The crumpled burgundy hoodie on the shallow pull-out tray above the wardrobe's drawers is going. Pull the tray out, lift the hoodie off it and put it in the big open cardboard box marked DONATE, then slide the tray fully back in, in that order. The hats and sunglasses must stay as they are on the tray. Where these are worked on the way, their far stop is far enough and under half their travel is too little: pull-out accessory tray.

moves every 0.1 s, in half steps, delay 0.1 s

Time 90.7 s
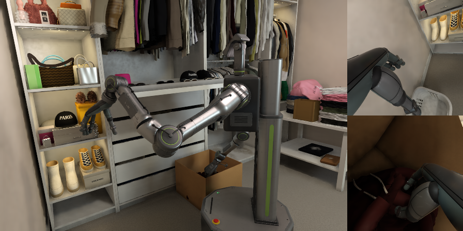C513 R572764705499596528414513450032t519522648i518591649m508552588r488548578l475547571e633643674 L410575492500600500597500476114t518513647i525376648m505376649r485375645l467377622e489575449

R502512501501496503500t498500500
R503520504501494503500
R503522504499494502500
R504524505t500501500i500498500
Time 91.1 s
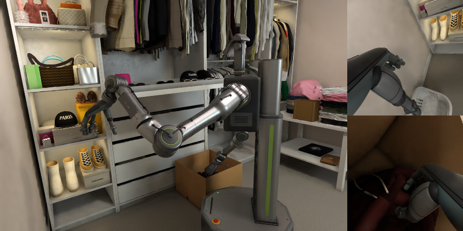C513 R572765705497596529415513449033t517521648i518591649m508552588r488548578l475547571e632643674 L410574491500600500597500476114t518513647i525376648m505376649r485375645l467377622e489575449

Rt501499501i500495500
Rt502499501i500495500
Rt502498501i500494500
Ri500494500
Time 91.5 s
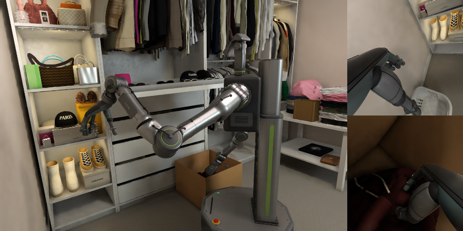C513 R572767705498595531415515449030t517521647i518587649m508552588r488548578l475547571e630644673 L410575491500600500597500476114t518513647i525376648m505376649r485375645l467377622e489575450

Rt500499500i500494500
Ri499494500
Rt500508500i501491498l500500499
Rt501525496i503476492m500500497r500500497l500500497
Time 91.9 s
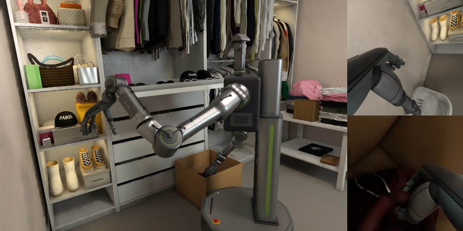C513 R572767706498595530416514448030t518519647i518582650m508552588r488548578l475547571e629644674 L410575491500600500597500476114t518513647i525376648m505376649r485375645l467377622e489575450

Rt503541489i507463484m500500496l501500497
Rt503544487i507459482r500500496l501501497
Rt503540487i508459482m500500496r500500497l501501497
Rm500500496r500500497l501501497
